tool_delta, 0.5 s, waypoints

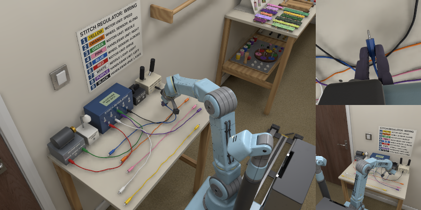R 25 1021 1131, -25 91 32, 78 0 62, 11. Base. Camera 1939, 0 67 74, 100 1 0

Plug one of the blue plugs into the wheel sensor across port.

R546457552511500475489 B500500500
